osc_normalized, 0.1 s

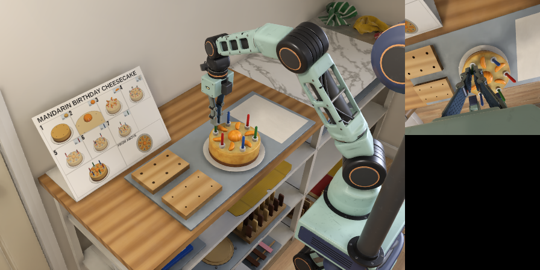R 541 -2 147, 0 0 -100, -1 -100 0, 8. Base. Camera -165 855 1016, 51 -57 -65, -74 -67 1

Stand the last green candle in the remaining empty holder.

[-0.002, 0.002, -0.008, 0.000, 0.000, 0.000, 1.00, 0.000, 0.000, 0.000]
